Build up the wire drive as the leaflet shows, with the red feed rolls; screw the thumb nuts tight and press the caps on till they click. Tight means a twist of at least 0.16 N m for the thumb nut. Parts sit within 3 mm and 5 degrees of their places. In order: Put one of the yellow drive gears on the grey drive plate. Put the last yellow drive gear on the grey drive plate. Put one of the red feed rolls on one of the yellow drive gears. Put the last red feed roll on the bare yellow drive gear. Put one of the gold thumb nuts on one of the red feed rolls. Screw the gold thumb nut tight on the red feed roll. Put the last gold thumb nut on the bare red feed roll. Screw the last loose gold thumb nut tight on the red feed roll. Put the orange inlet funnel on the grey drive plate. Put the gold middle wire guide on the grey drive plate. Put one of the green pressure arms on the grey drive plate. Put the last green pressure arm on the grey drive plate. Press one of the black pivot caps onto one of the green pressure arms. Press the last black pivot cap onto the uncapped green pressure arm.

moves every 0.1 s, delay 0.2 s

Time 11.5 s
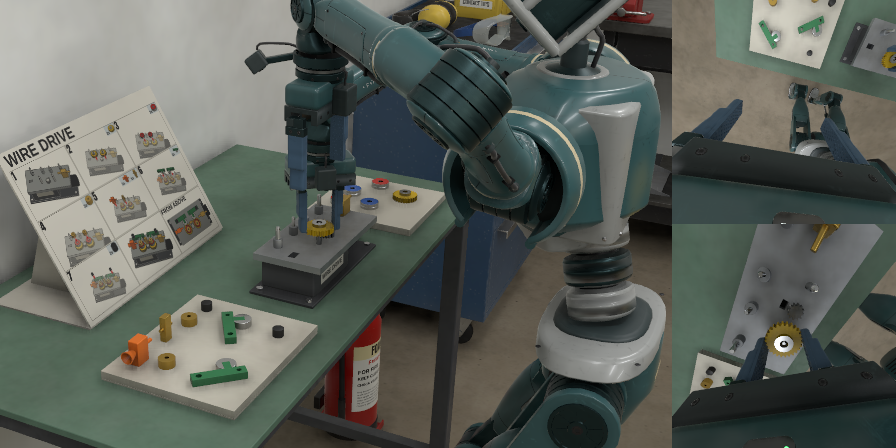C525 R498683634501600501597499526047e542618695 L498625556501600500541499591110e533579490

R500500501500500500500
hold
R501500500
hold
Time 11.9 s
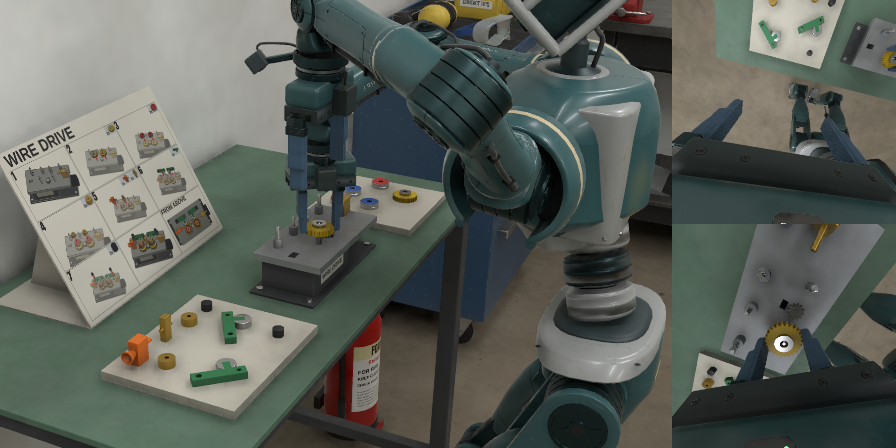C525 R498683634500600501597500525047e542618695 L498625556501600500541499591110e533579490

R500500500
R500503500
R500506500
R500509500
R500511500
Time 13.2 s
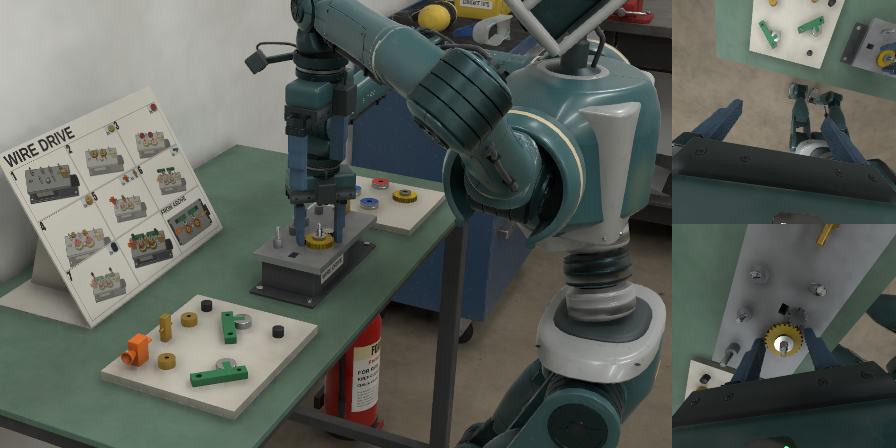C525 R498689634500600501597499525057e542622695 L498625556501600500541499591110e533579490

hold
R500492500
R501483501
R503475505
R506471511500500500506
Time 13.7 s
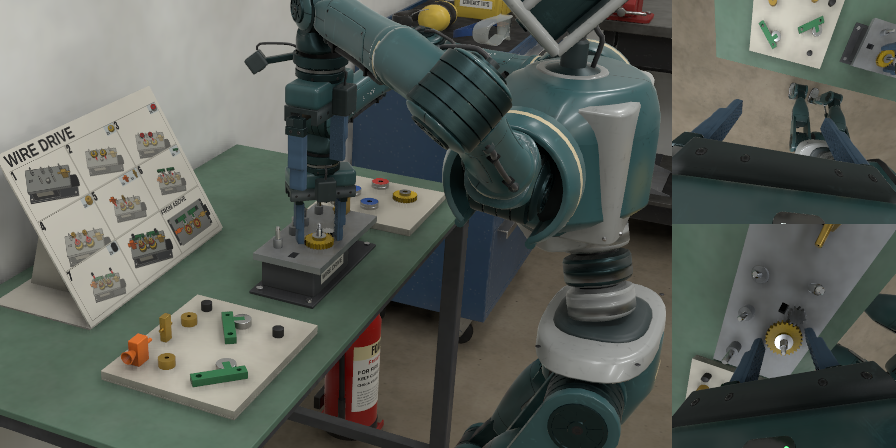C525 R498687634500600501597499525057e542621695 L498625556501600500541499591110e533579490

R514477525
R521486539500499500500
R524494545e536495535
R524499545e538496532
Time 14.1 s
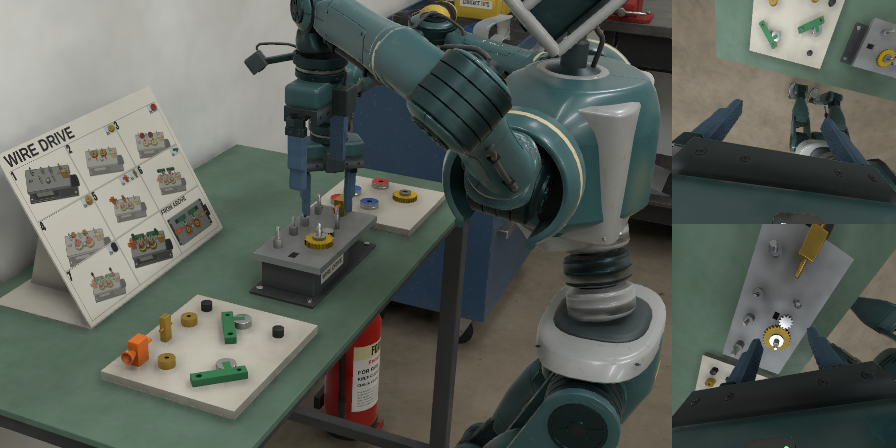C525 R502676643500600501597500525063e547615700 L498625556501600500541499591110e533579490

R525500545
R525500546500499499500
R525501546
R525501545
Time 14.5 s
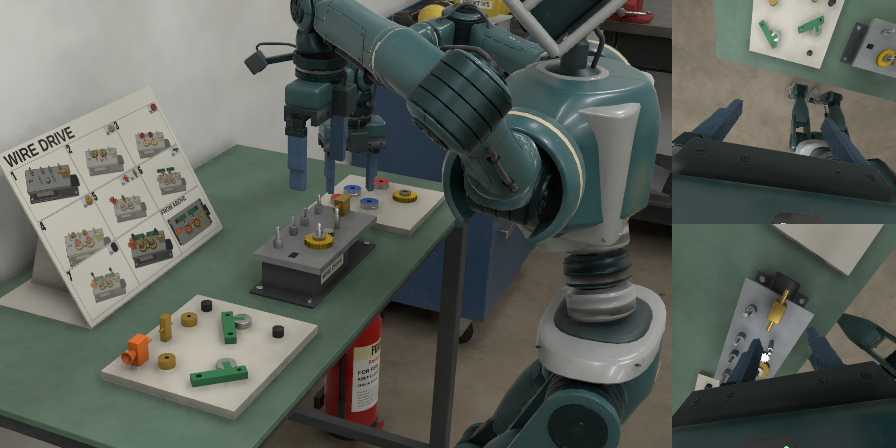C525 R512675663500600500597500526063e563614715 L498625556501600500541499591110e533580490

R525500545
R525500545
R526500546e545502510
R526500546500499500500e545503507
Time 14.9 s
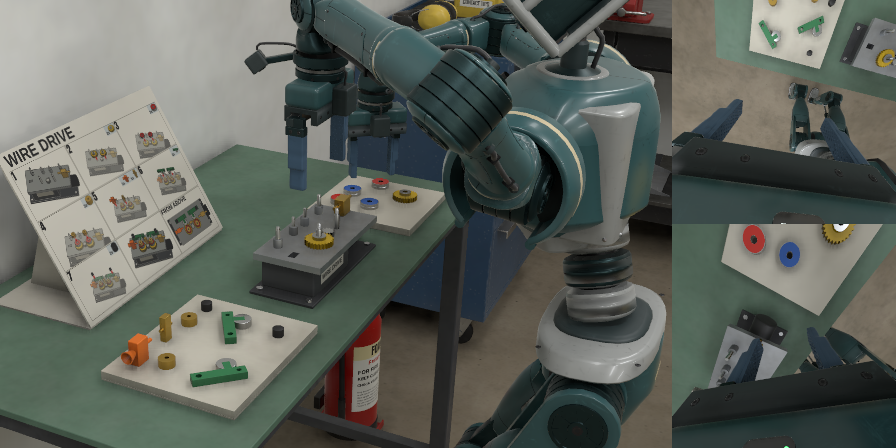C525 R522675683500600500596500527063e582617725 L498625556501600500541499591110e533580490

R525500545e543504504
R524503545
R522511541501500499500
R520521536
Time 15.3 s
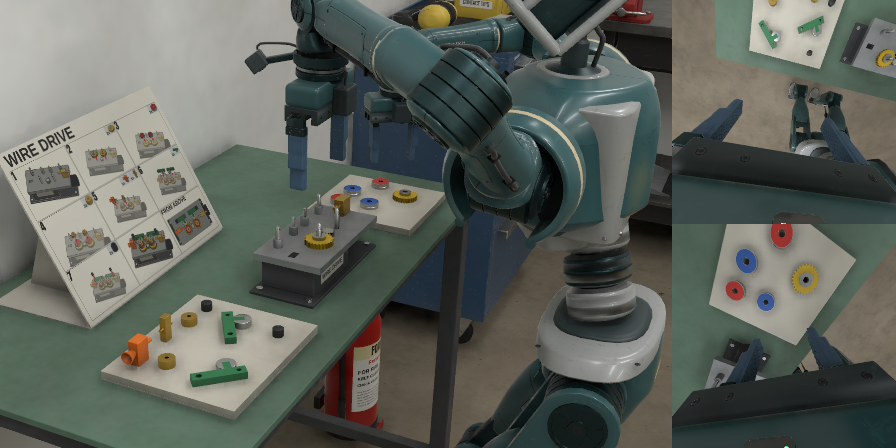C525 R533676703500600500596500528063e602618729 L498625556501600500541499591110e533579490

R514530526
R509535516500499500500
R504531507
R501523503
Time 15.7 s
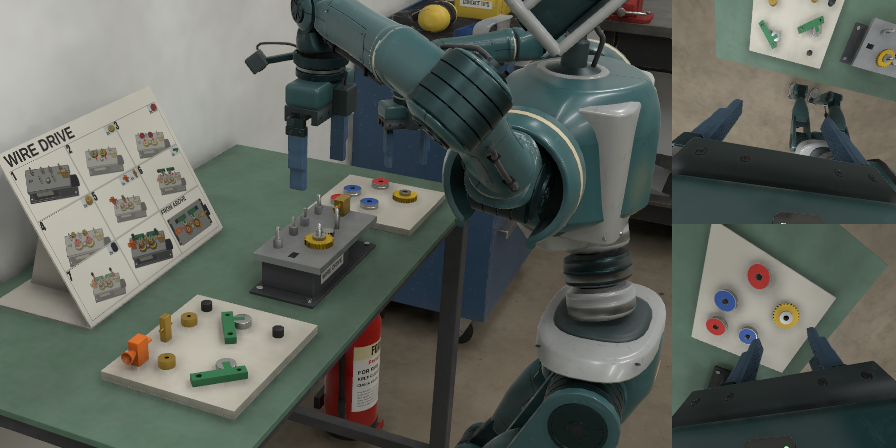C525 R540686717501600500596499528063e614622729 L498625556501600500541499591110e533579490

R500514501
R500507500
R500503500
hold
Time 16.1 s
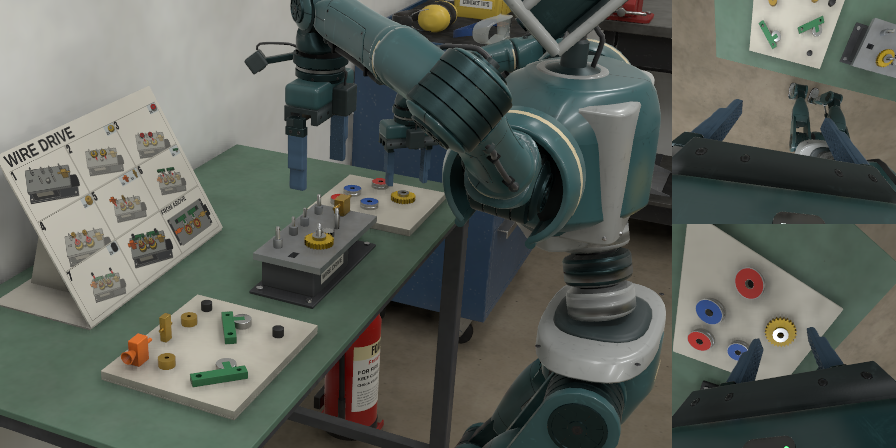C525 R541695719501600500596499529063e614625729 L498625556501600500541499591110e533579490

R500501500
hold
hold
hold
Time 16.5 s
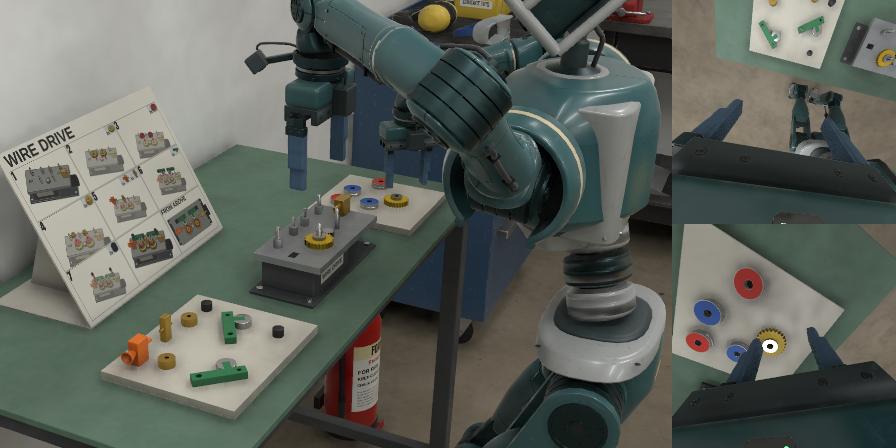C525 R541695719501600500596499529063e614625729 L498625556501600500541499591110e533579490

R498497498500506500500
R496494496500513500500
R494492493500521500500
R492492491500527500500e492496502
R491494491500529500500e490496501
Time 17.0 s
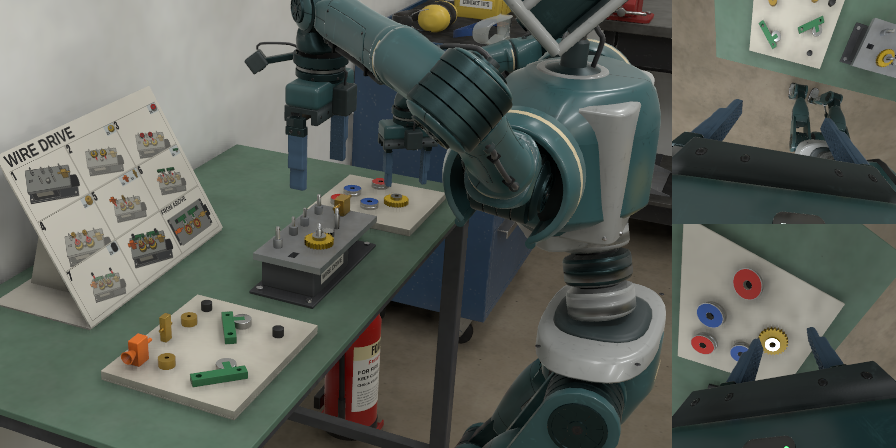C525 R540694718501600500598499520063e613625729 L498625556501600500541499591110e533579490

R492498491500528500500e491498501
R495504494500520500500e493501501
R497509497500511500500e495502501
R499509499500505500500e497502501
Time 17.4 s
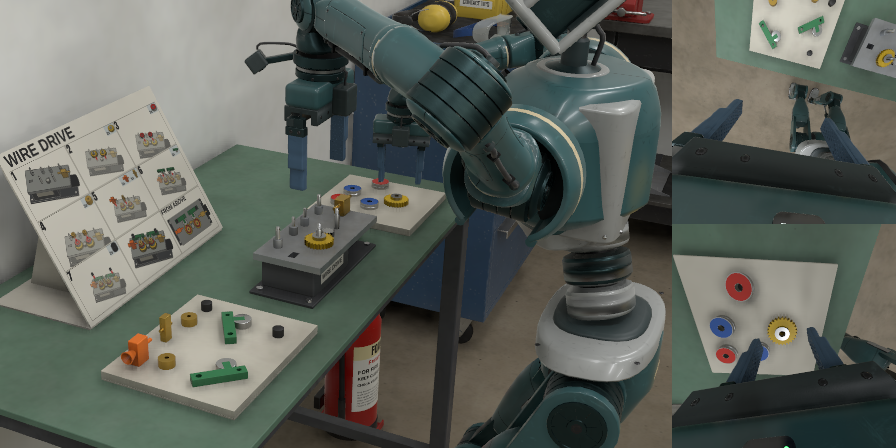C525 R536692714501600500598499478063e609623730 L498625556501600500541499591110e533579490

R500506500
hold
R500501500
hold
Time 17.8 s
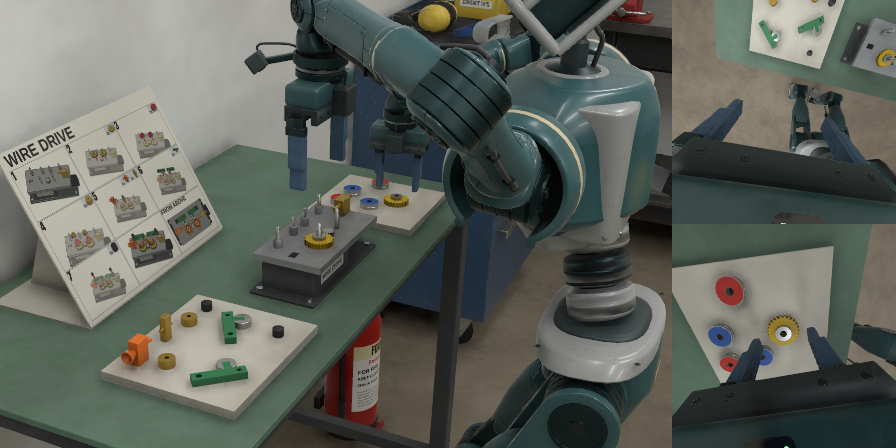C525 R536695713501600500595499468063e608624730 L498625556501600500541499591110e533579490

hold
hold
R500506500
R499513500
R500516500
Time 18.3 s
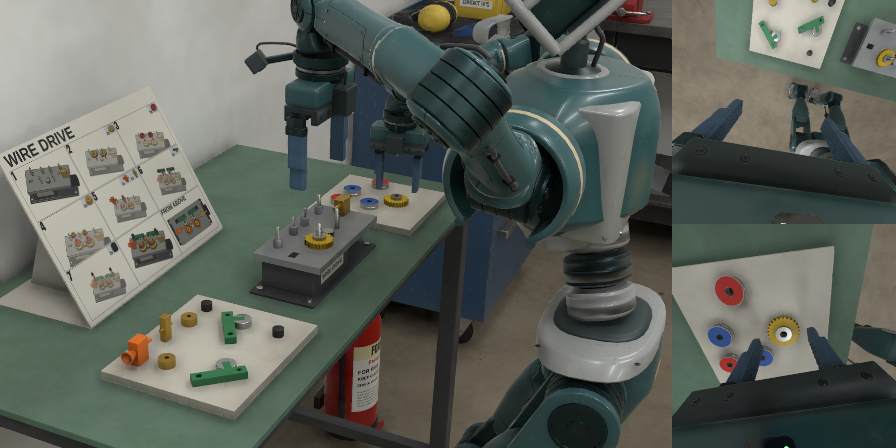C525 R536696713501600500595499468063e608624730 L498625556501600500541499591110e533579490

R500515500
R500510500
R500505500
hold
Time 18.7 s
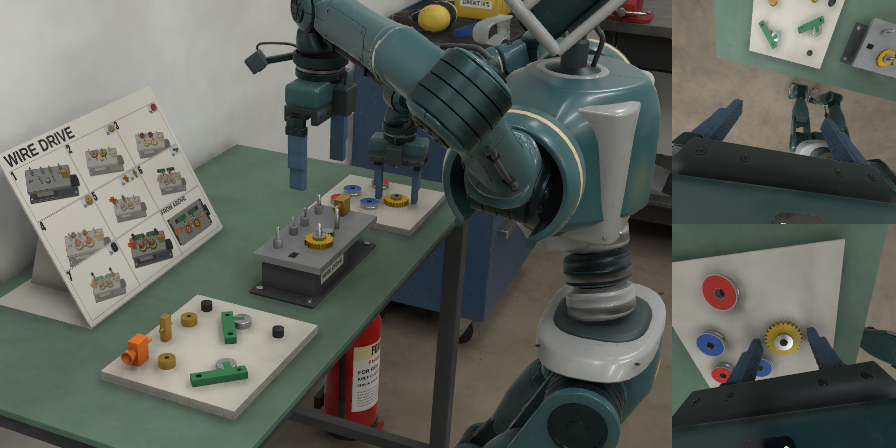C525 R536702713501600500595499468063e606626730 L498625556501600500541499591110e533579490

hold
R500500500500500500460
R500500500500500500460
R500500500500500500460
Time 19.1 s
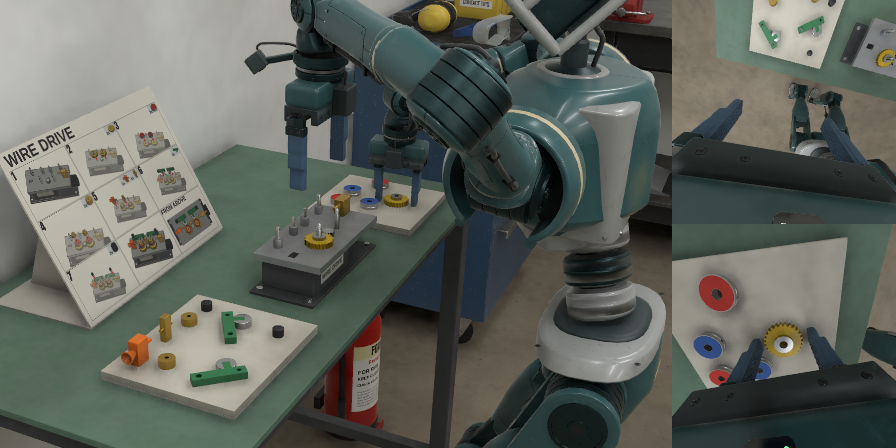C525 R536703713501600500595499468063e606626730 L498625556501600500541499591110e533579490

R500500500500500500460
R500500500500500500490
R500500500500500500490
R500498500500500500490
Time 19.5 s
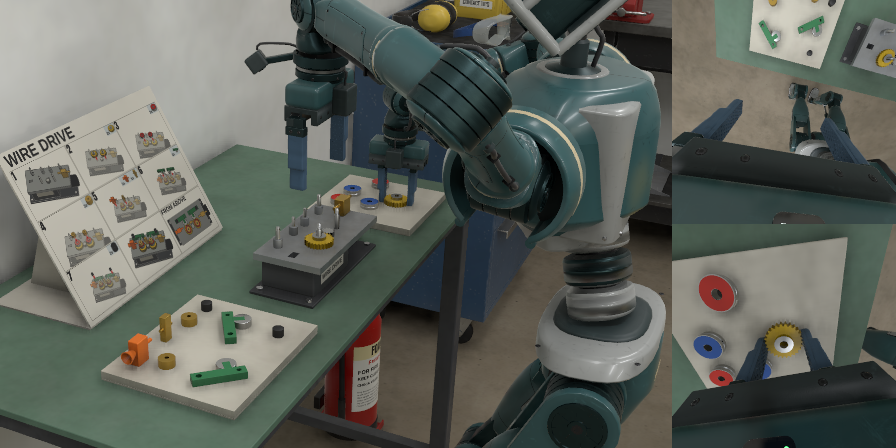C525 R536703713501600500595499468047e606626730 L498625556501600500541499591110e533579490

R500493500
R499486500
R500476500
R501469500
R501472500
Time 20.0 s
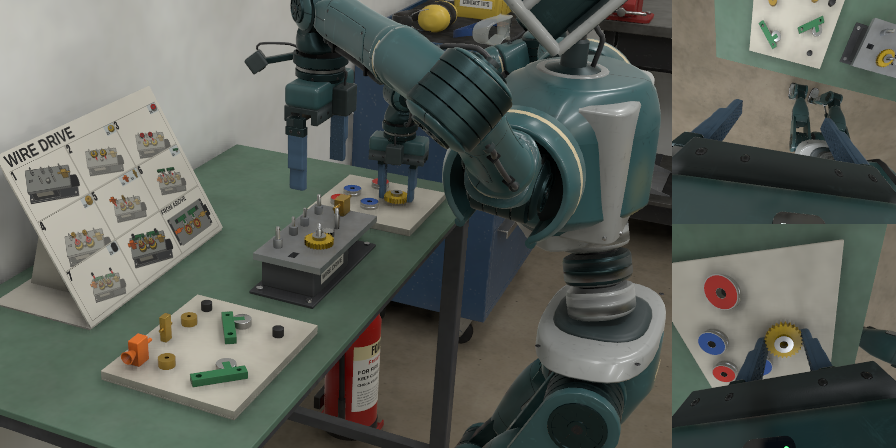C525 R535700713501600500595499468047e607626730 L498625556501600500541499591110e533579490

R500480500
R500490500
R500497500
hold
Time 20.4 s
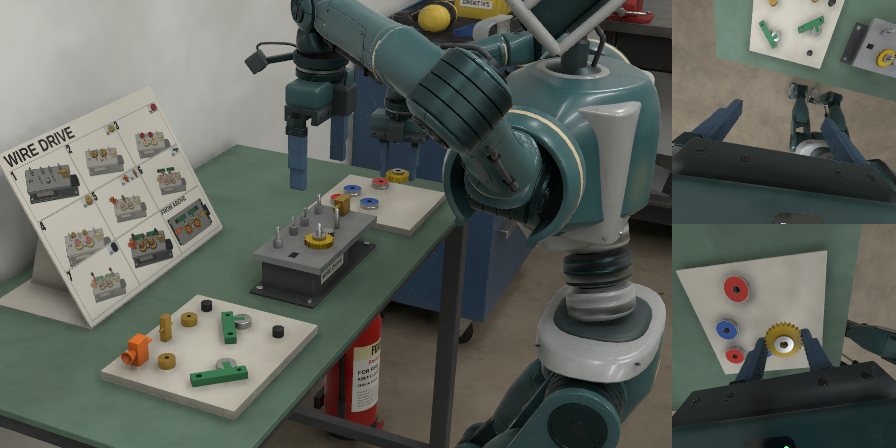C525 R536688713501600500595499468047e609623730 L498625556501600500541499591110e533579490

hold
R499493499
R497484496
R492476486e491490500
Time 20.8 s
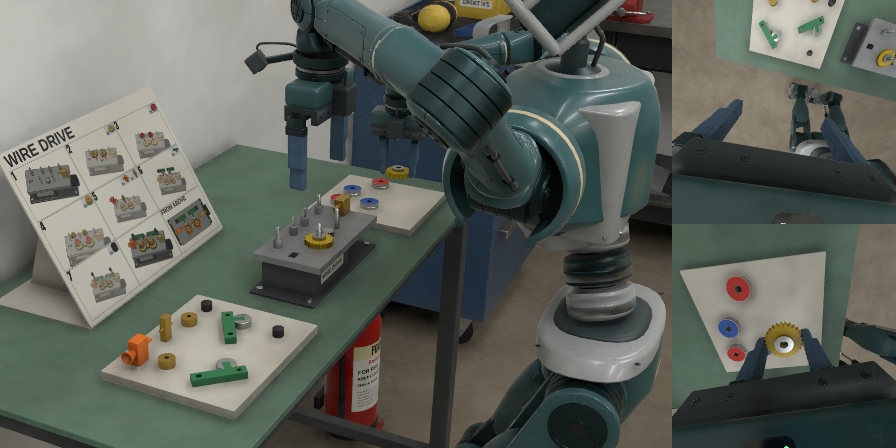C525 R536687713501600500595499468047e609623730 L498625556501600500541499591110e533579490

R487472475
R482479465
R478489458500501500500
R477496455
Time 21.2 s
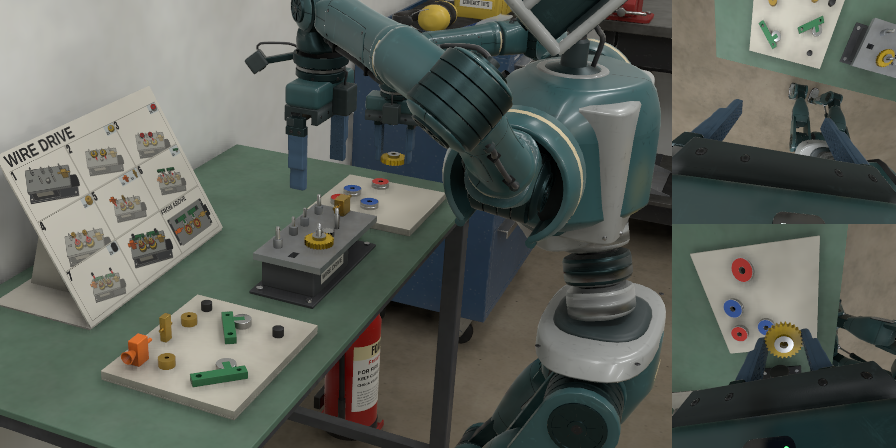C525 R532677705501600500595499468047e605619729 L498625556501600500541499591110e533579490

R476498454e459493493
R476499455e457491489
R476499455499501500500
R476499454
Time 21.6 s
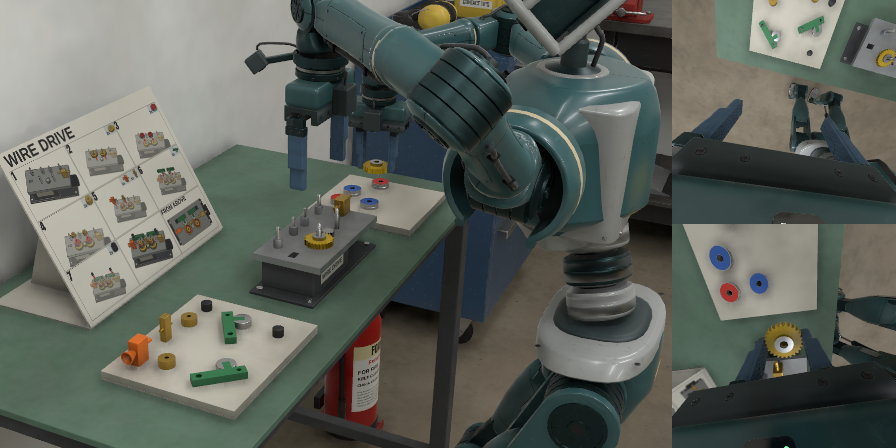C525 R522675685501600500595499467047e588617727 L498625556501600500541500591110e533579490

R475499453500501501500
R475500454
R477501457
R482502466
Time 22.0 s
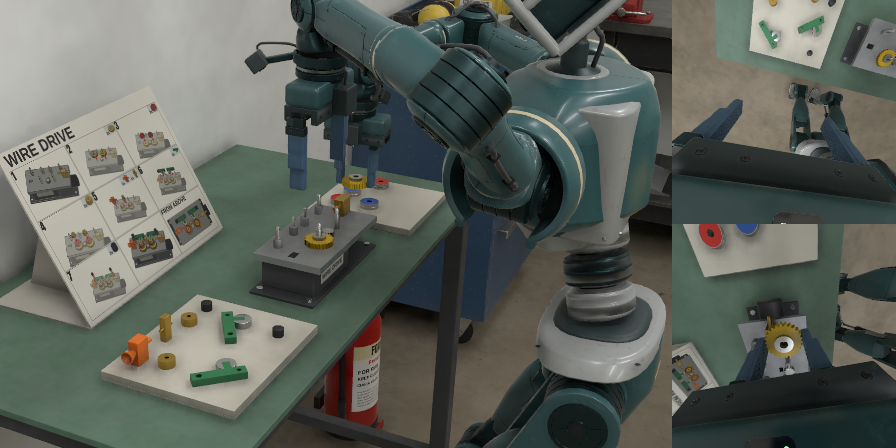C525 R512675665501600500594499466047e568615719 L498625556501600500541500591110e533579490

R487503476499501501500
R493505488
R498506496500500500500
R500505499
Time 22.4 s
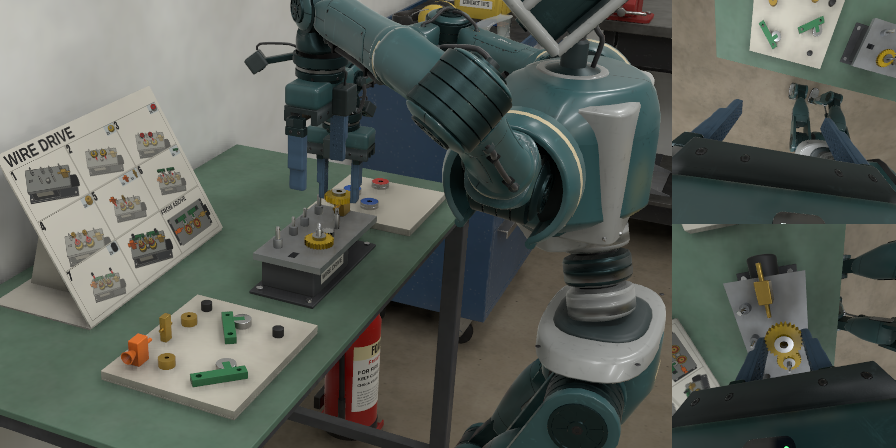C525 R505676651500600500594500465047e555615709 L498625556501600500541500591110e533579490

R500503500
R500502500
hold
hold
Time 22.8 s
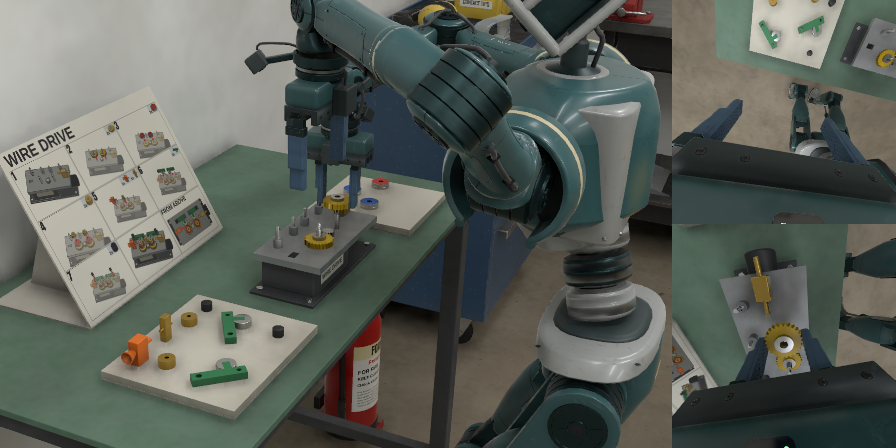C525 R505678651501600500594499465047e554616708 L498625556501600500541499591110e533579490

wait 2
R500502500
R500506500
R500510500
R500512500
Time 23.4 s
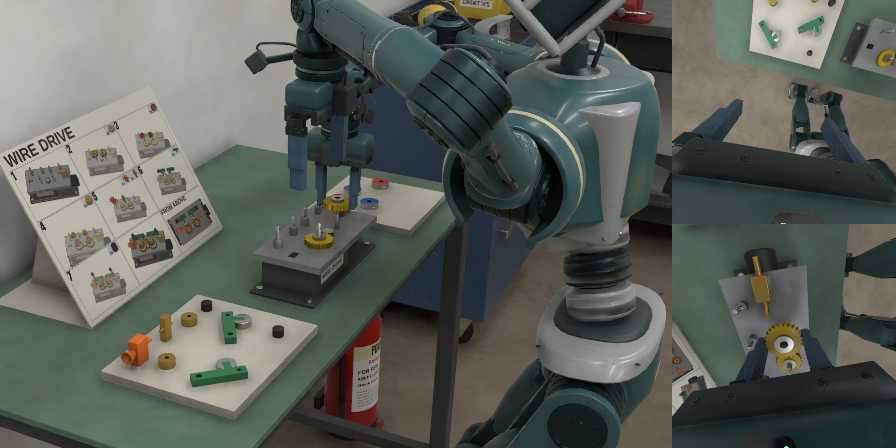C525 R505679651501600500594499465047e554616708 L498625556501600500541499591110e533579490

R501509500
R500504500
R500501500
hold
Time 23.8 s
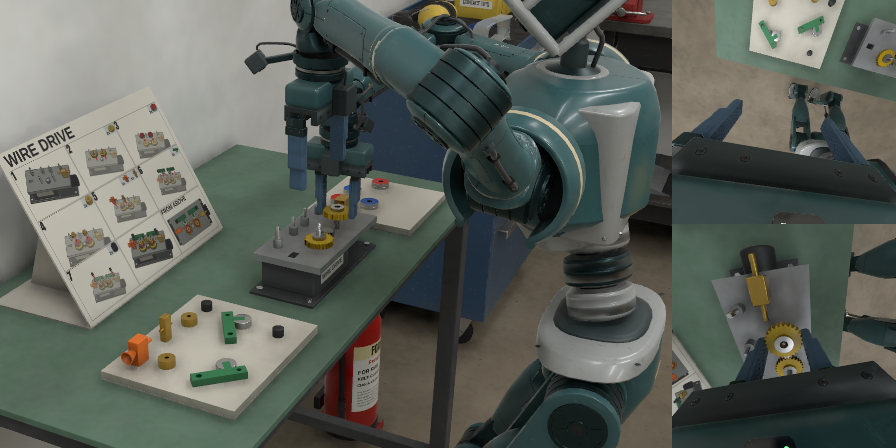C525 R505683651500600500594500465047e554619708 L498625556501600500541499591110e533579490

R500500500
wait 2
R500503500
R500506500
R500509500
R500511500e499501499
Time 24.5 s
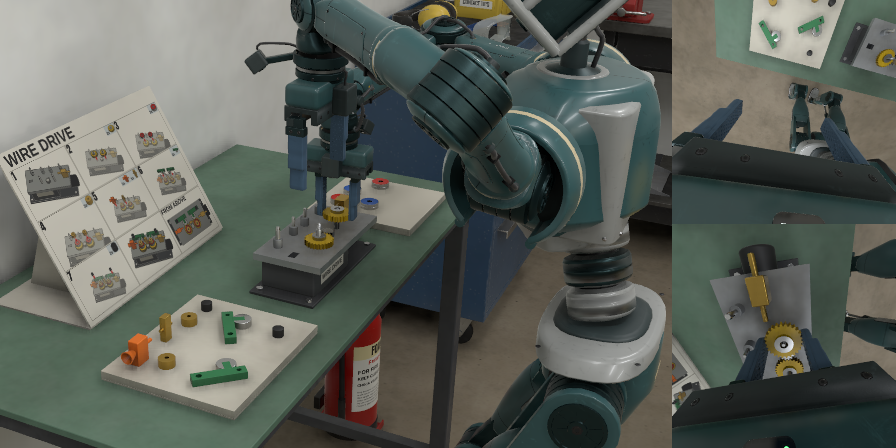C525 R505684651501600500594499465047e554619708 L498625556501600500541499591110e533579490

R500511500
R500508500
R500505500
R500502500500500500514
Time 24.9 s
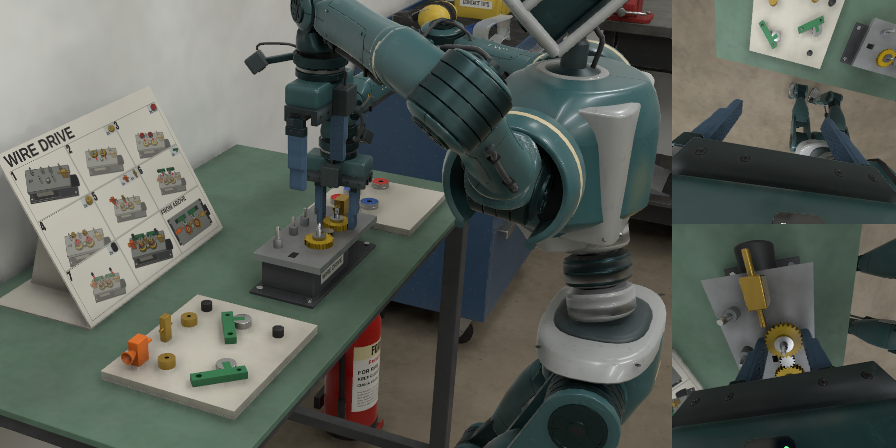C525 R505688651501600500594499465047e553620708 L498625556501600500541499591110e533580490

R500501500500500500510
hold
hold
hold
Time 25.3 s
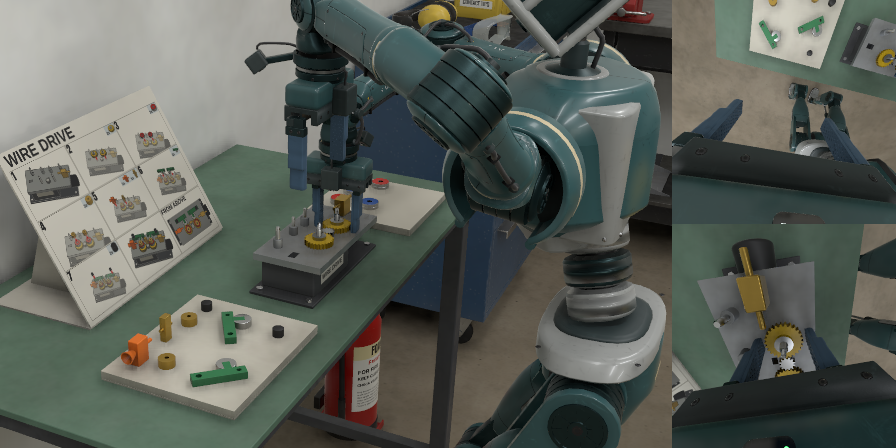C525 R505689651501600500594499465057e553621708 L498625556501600500541499591110e533580490

hold
R500492500
R500483501
R500474505500498500500
R501469513500496500493
R502476529500491500500
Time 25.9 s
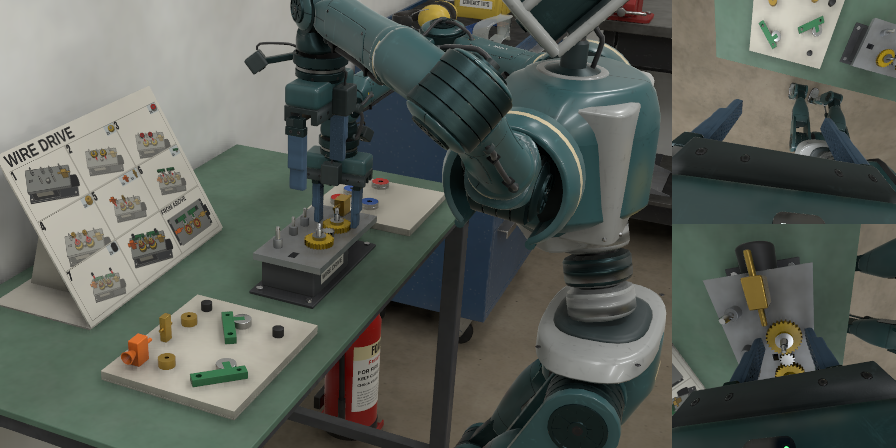C525 R505686651501600500594499465057e553619708 L498625556501600500541499591110e533580490

R502485544500487500500
R503494552500485500500
R503498553500484500500
R504500553500484499500
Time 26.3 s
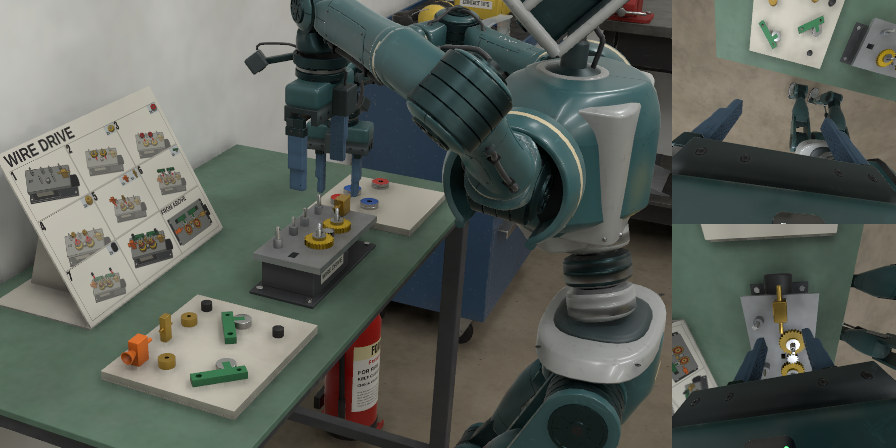C525 R505676663500600500597500477050e561615714 L498625556501600500541499591110e533580490

R504501553500484500500
R503502552501484500500e522501510
R503504552501484500500e519501508
R503511548500485500500e515504506
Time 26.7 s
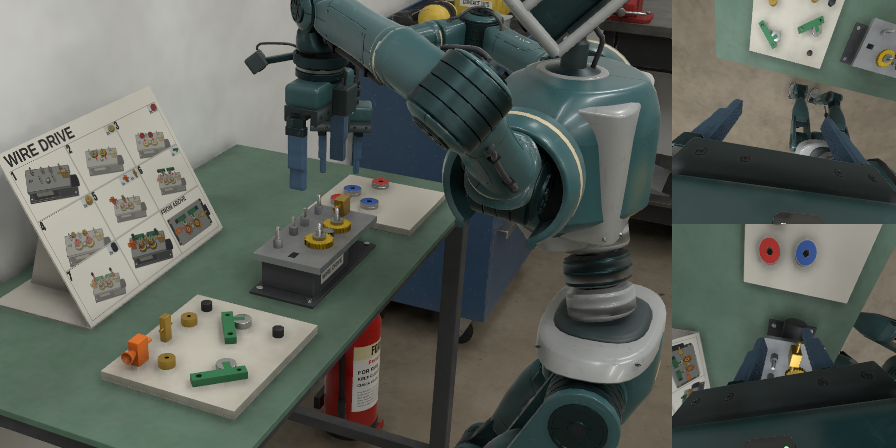C525 R506675686500600499600500501050e573617722 L498625556501600500541499591110e533580490

R503522541500487500500
R502531529501490500500
R501536518501494500500
R501533508
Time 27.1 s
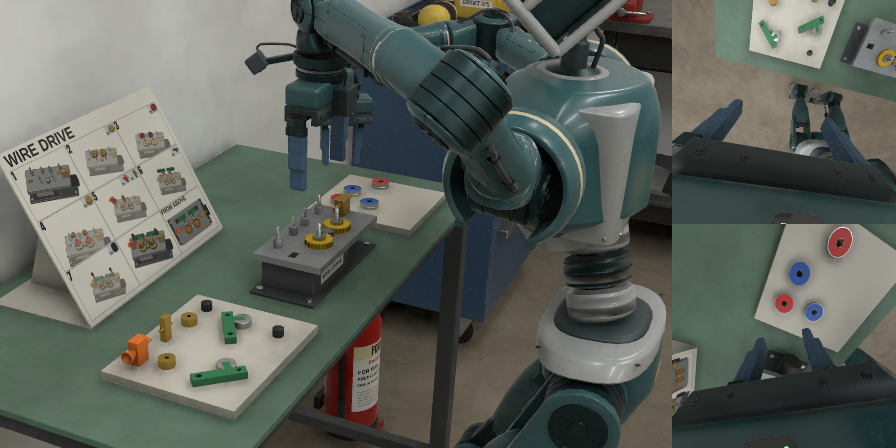C525 R507680707501600499597499523050e580619725 L498625556501600500541499591110e533580490

R501525503
R501515500
R500508500
hold
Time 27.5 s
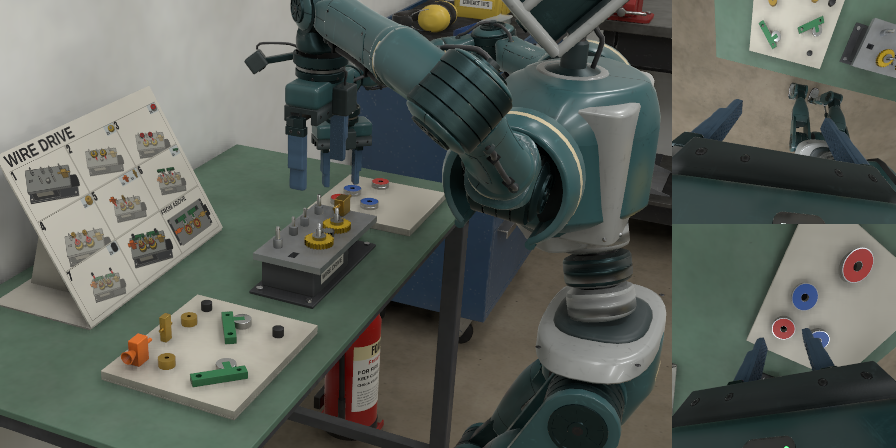C525 R507694712501600500596499528050e580625725 L498625556501600500541499591110e533580490

R500501500
hold
hold
R499506501
R499511501
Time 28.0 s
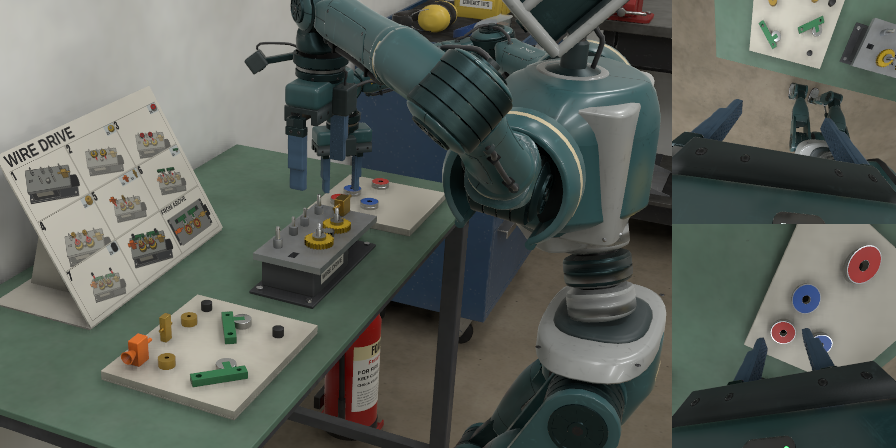C525 R507696712501600500596499528050e580626725 L498625556501600500541499591110e533580490

R499513501
R500513500
R500509500
hold
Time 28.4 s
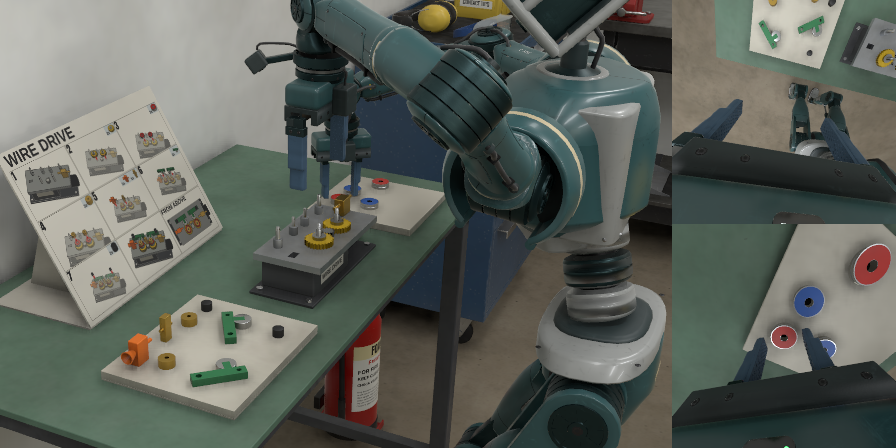C525 R507700712501600500596499528050e579628725 L498625556501600500541499591110e533580490

hold
R500500500500500500460
R500500500500500500460
R500500500500500500460
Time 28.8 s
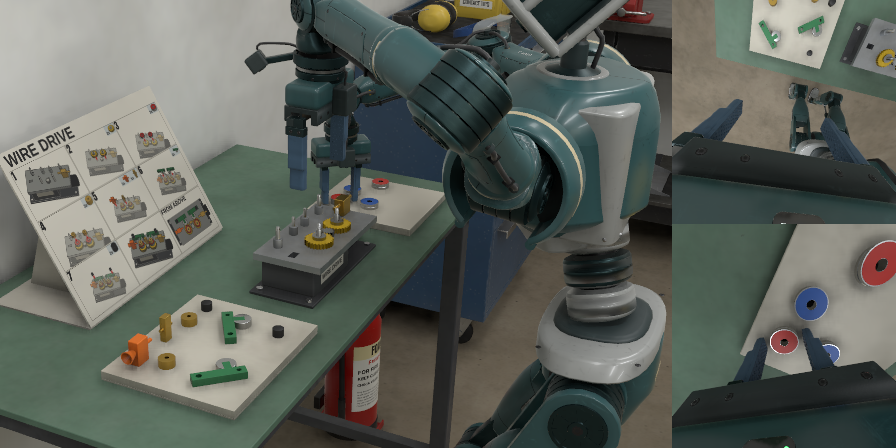C525 R507702712501600500596499528050e579629724 L498625556501600500541499591110e533580490

R500500500500500500461
hold
hold
R500499500
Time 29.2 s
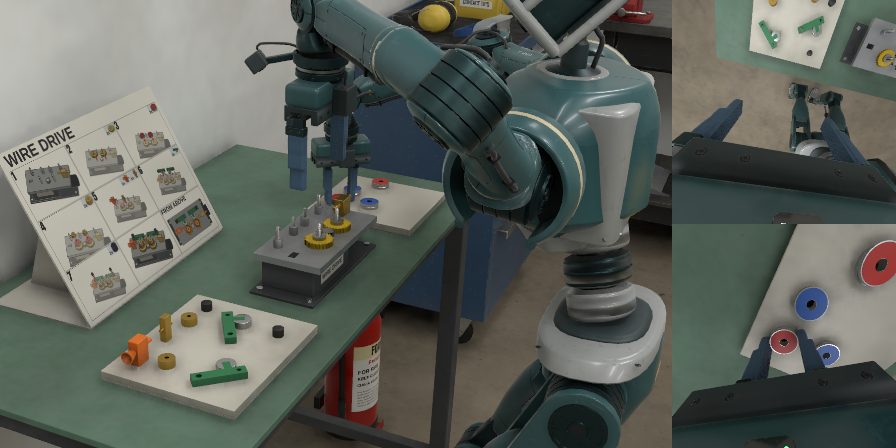C525 R507702712501600500596499528036e579629724 L498625556501600500541499591110e533580490

R500494500
R500486500
R500475500
R501468500
R501472500
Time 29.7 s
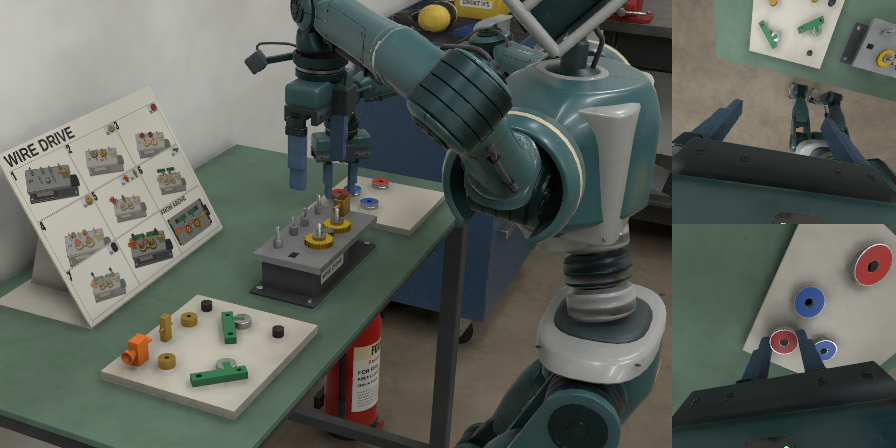C525 R507698712501600500596499528036e579627725 L498625556501600500541499591110e533580490

R500480500
R499490500
hold
R500500500
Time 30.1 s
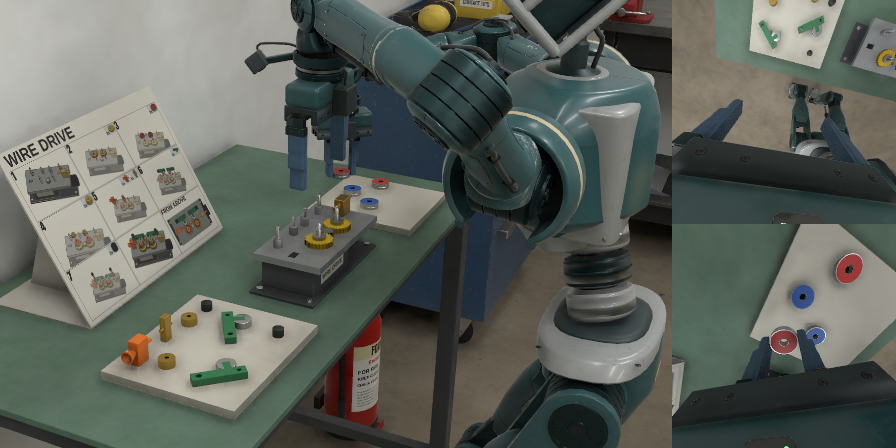C525 R507687712500600500596499528036e581623725 L498625556501600500541499591110e533580490

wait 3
R500491499
R499482495
R497474482
R496471467e490486496
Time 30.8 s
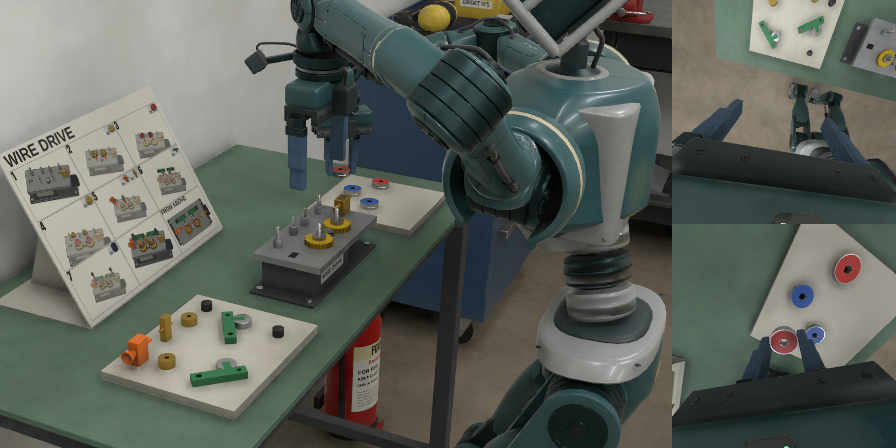C525 R507686712501600500596499528036e581623725 L498625556501600500541499591110e533580490

R494479455e483486493
R492490448
R491497446500501500500
R491498445
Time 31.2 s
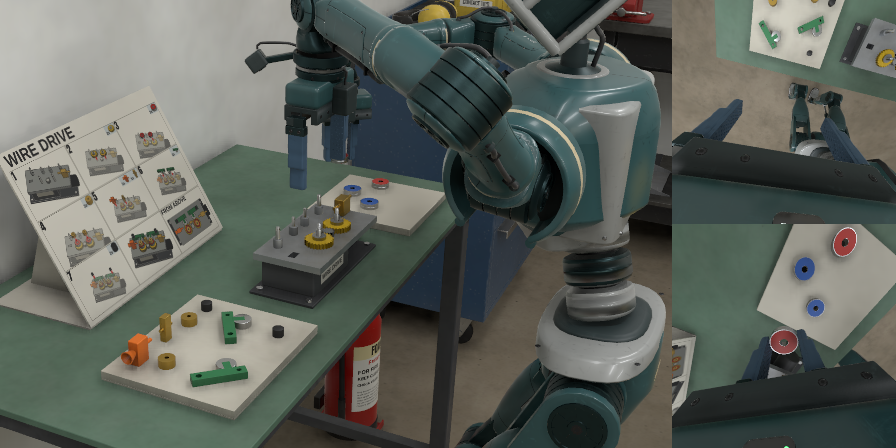C525 R506675699501600501596499528036e577617723 L498625556501600500541499591110e533579490

R492499445499501500500
R491499445
R491499445
R492499445e468495475
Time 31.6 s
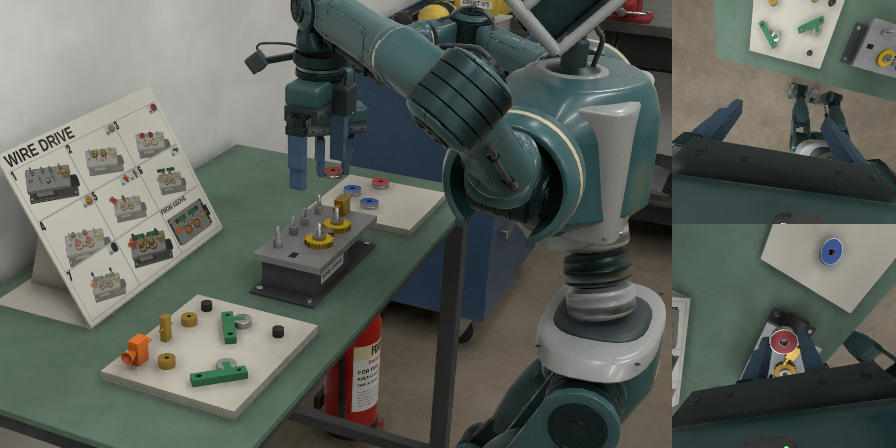C525 R503675675501600501596499527036e565616717 L498625556501600500541499591110e533579490

R492499445500501500500e469493472
R492499447
R493500455
R495501465
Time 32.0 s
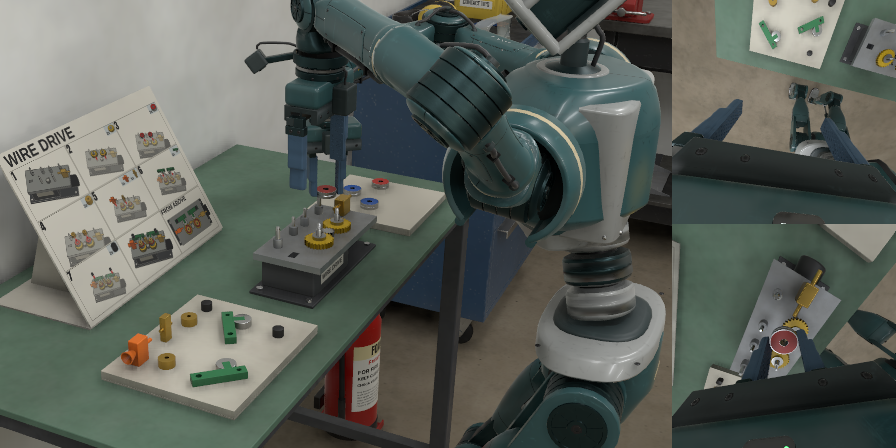C525 R500674651501600500597499526036e551614706 L498625556501600500541500591110e533579490

R497505479499501501500
R499507491
R500506498
R500504500
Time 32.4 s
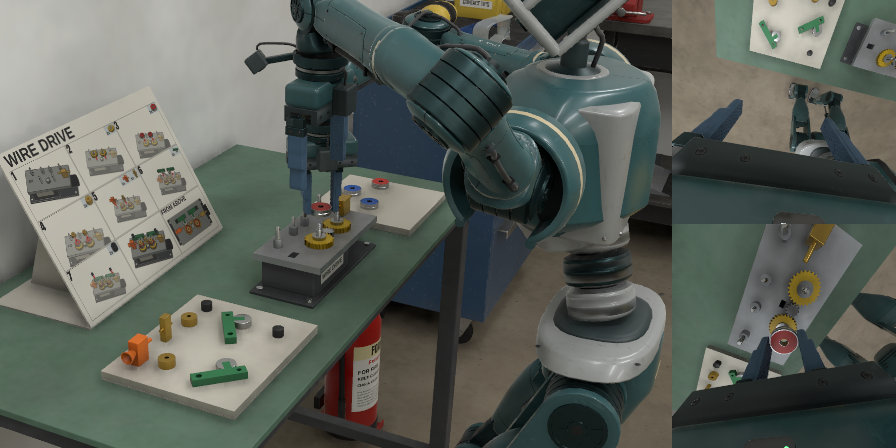C525 R498675635501600500597499525036e543615696 L498625556501600500541499591110e533579490

R499502500
R499501500
hold
hold
